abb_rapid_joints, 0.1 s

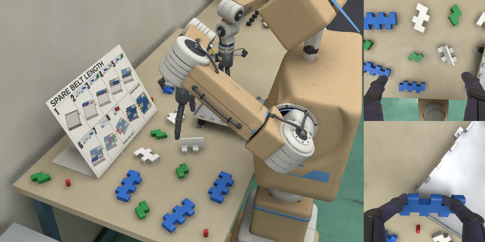R joints 118 57 -120 122 -77 8 32, 321 -369 954, -1 -1 -100, -49 87 -1, 54, tips 0 -35 146, 0 35 147. L joints 122 -2 -102 93 -75 30 -84, 344 39 1051, 0 0 -100, 0 -100 0, 126, tips 0 75 146, 0 -74 147. Torso joints 522. Base. Camera 20 990 1830, 26 -75 -61, -94 -33 0
T_ROB_R: MoveAbsJ [117.5,57.2,-119.9,122.0,-77.3,7.9,32.5], vmax, fine, tool0;
T_ROB_R: g_MoveTo 53.5;
T_ROB_R: Set_thumb [0.0,-34.9,145.9];
T_ROB_R: Set_index [0.0,35.2,146.6];
T_ROB_L: MoveAbsJ [121.8,-2.4,-101.9,92.8,-75.1,30.1,-84.1], vmax, fine, tool0;
T_ROB_L: g_MoveTo 126.1;
T_ROB_L: Set_thumb [0.0,74.6,146.0];
T_ROB_L: Set_index [0.0,-74.1,146.5];
Set_torso [522.0];
Set_base [0.0,0.0,0.0];

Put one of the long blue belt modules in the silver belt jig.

T_ROB_R: MoveAbsJ [115.2,52.8,-117.5,123.4,-75.8,8.1,47.5], vmax, fine, tool0;
T_ROB_R: g_MoveTo 38.4;
T_ROB_R: Set_thumb [0.0,-28.5,144.7];
T_ROB_R: Set_index [0.0,24.0,144.6];
Set_base [0.1,0.0,0.0];
